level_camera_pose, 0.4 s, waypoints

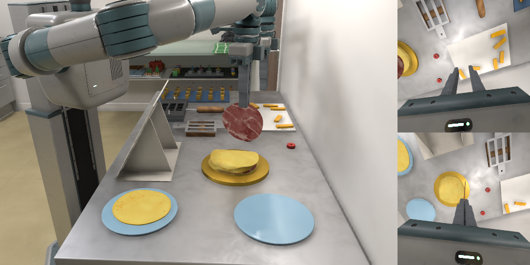R 119 303 879, 0 100 0, 46 0 89, 2. L 218 325 1123, 5 100 -2, 26 0 97, 31. Camera 478, -1 41 91, 100 2 0
R530576470500600500546500589002 L555581531505600498526500597031

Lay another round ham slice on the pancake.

R523595455507599513546486588004
